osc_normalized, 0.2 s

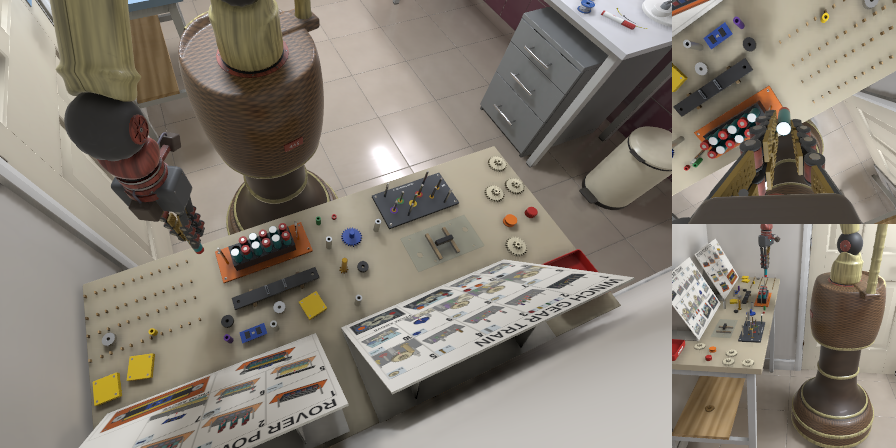R 412 -346 178, 1 -1 -100, -66 -75 0, 16. Base. Camera 812 -298 774, -38 29 -88, 57 82 2

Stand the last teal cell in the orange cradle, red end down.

[0.026, 0.239, -0.064, -0.003, 0.009, 0.114, 1.00, 0.000, 0.000, 0.000]
